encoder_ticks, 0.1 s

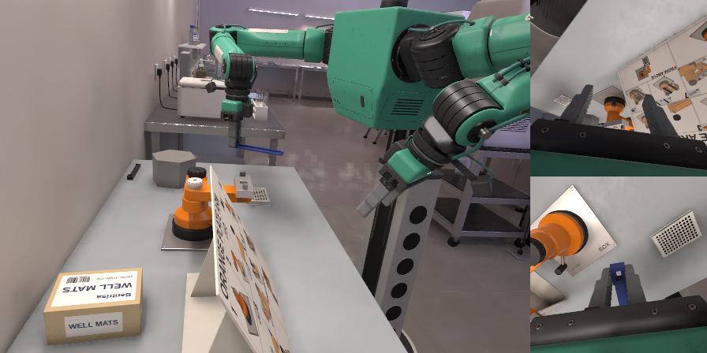R joints 88 29 -100 117 -97 81 124, 459 -57 237, 0 0 -100, -57 -82 0, 19. L joints 52 116 -79 130 118 -44 -65, 316 457 266, 23 -44 -87, 88 48 -1, 70. Torso joints 762. Base. Camera 704 977 515, -30 -89 -34, -95 29 9
3046,2373,914,3380,946,2972,3459,19,2638,3373,1152,3527,3394,1544,1313,70,762,0,0,2048

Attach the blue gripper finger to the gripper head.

3050,2305,914,3336,957,2970,3414,0,2638,3372,1150,3526,3393,1546,1313,70,764,0,0,2048
